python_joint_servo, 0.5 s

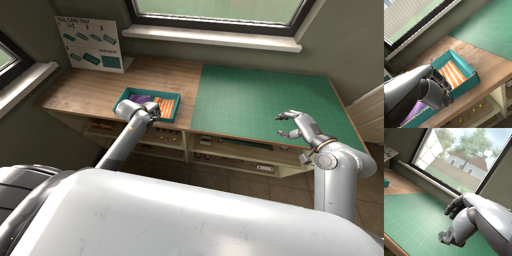R joints -30 21 13 143 49 -50 -10, 446 -299 971, 45 26 -85, 85 16 50, 41, tips 17 18 123, 26 76 125, 6 76 125, -15 76 121. L joints -13 28 -12 124 14 -66 23, 478 269 841, 3 -5 -100, -100 2 -3, 0, tips 17 -38 123, 24 -53 124, 6 -54 124, -13 -52 121. Torso joints 683. Base. Head 10 60. Camera 116 12 1421, 49 9 -87, 17 -98 0
right.servo_j([-0.520, 0.361, 0.225, 2.500, 0.857, -0.868, -0.179])
right.gripper.move(0.041)
right.move_thumb(0.017, 0.018, 0.123)
right.move_index(0.026, 0.076, 0.125)
right.move_middle(0.006, 0.076, 0.125)
right.move_ring(-0.015, 0.076, 0.121)
left.servo_j([-0.228, 0.497, -0.213, 2.163, 0.239, -1.144, 0.396])
left.gripper.move(0.000)
left.move_thumb(0.017, -0.038, 0.123)
left.move_index(0.024, -0.053, 0.124)
left.move_middle(0.006, -0.054, 0.124)
left.move_ring(-0.013, -0.052, 0.121)
torso.move(0.683)
base.move(0.000, 0.000, 0.000)
head.move(0.175, 1.048)

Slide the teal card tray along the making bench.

right.move_middle(0.006, 0.075, 0.125)
right.move_ring(-0.015, 0.075, 0.121)
left.servo_j([-0.215, 0.536, -0.149, 2.128, 0.327, -1.125, 0.353])
left.move_thumb(0.018, -0.047, 0.120)
left.move_index(0.024, -0.048, 0.122)
left.move_middle(0.006, -0.053, 0.123)
left.move_ring(-0.012, -0.049, 0.121)
head.move(0.172, 1.046)
